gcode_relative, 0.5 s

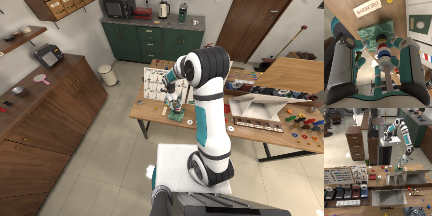R 530 106 155, -9 -24 -97, 5 -97 23, 72, tips 0 -44 146, 41 -13 147, 27 35 147, -26 35 147, -42 -13 147. Base. Camera 13 191 888, 54 2 -84, 3 -100 0

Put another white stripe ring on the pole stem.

G91 G1 X0.1 Y10.4 Z-8.1 A0.0 B0.0 C0.0 S88.7
M100 (thumb) 0.0 -13.5 -0.5
M100 (index) 12.9 -4.7 -0.3
M100 (middle) 10.0 15.4 1.6
M100 (ring) -10.3 15.4 1.2
M100 (little) -13.0 -4.3 -0.3
